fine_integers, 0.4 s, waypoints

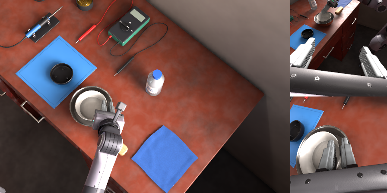R 438 -400 55, 77 4 -63, -15 -96 -25, 15. L 425 88 255, -18 -87 -46, -92 31 -22, 94. Camera 40 -419 1238, 34 -9 -94, -6 -100 7
43797,-39950,5515,-26734,3684,-12548,1492,42539,8818,25534,11634,-18705,9696,9400

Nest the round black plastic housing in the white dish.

44324,-40184,8153,-26790,3304,-12386,1492,42537,8819,25537,11634,-18706,9696,9400
